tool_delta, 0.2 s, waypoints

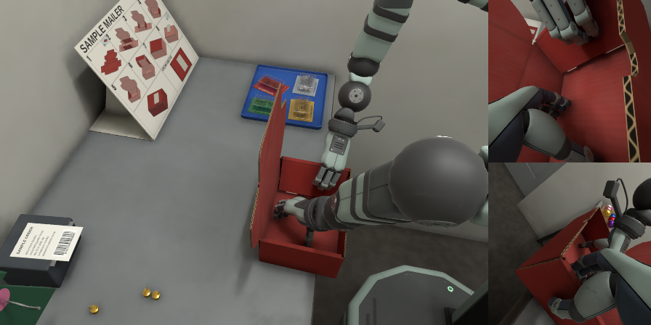R 204 697 597, -20 98 5, -24 0 -97, 31, tips 13 19 104, 18 62 105, 3 63 105, -11 59 102. L 128 731 481, -9 99 -5, 52 1 -85, 77, tips 11 4 105, 17 -84 106, 3 -87 105, -11 -85 103. Base. Camera 1504, 1 73 68, 100 -2 0

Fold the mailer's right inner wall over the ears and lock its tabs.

R501496506500500500493t500504499i500495500m500497500r500497500 L500504508499500500501t502501500i500500500m500501500r500501500 B500500500
